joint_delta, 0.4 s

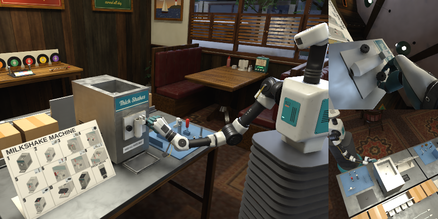R joints 22 18 65 -126 -47 99, 615 -419 215, 51 -86 0, 43 25 87, 16, tips 14 25 125, 15 68 126, 7 45 70, -10 42 62, -22 41 56. Torso joints 336. Base. Camera 901 741 759, -29 -88 -36, -95 30 3

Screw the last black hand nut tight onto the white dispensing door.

R499499501501499499499t486501499i513497499m500500499r500500500l500500500 B500500500
